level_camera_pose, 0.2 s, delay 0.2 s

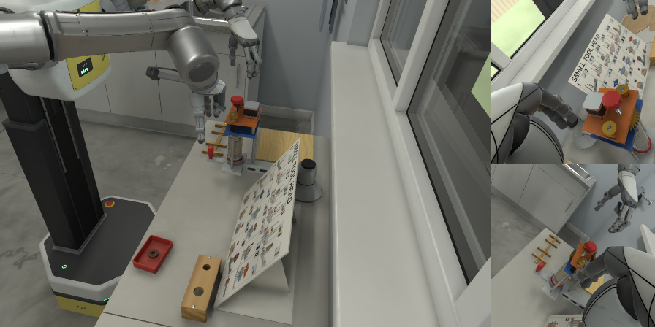R -71 444 723, 1 100 0, 20 0 98, 104, tips 9 -10 133, 26 110 136, 7 113 136, -11 43 71. L 11 446 1077, 1 100 0, -63 1 78, 89, tips 10 1 134, 26 -104 136, 7 -104 135, -11 -43 71. Base. Camera 816, 3 61 79, 100 -5 0
R482611431501600500520500598104t500500500i500500500m500500500r500500500 L503612519501600500437501578089t500500500i500500500m500500500r500500500 B500500500

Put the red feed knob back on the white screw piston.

R482611431501600500520500598103i500502499 L505609544500600500437500578104t498509499i500491499m500492500
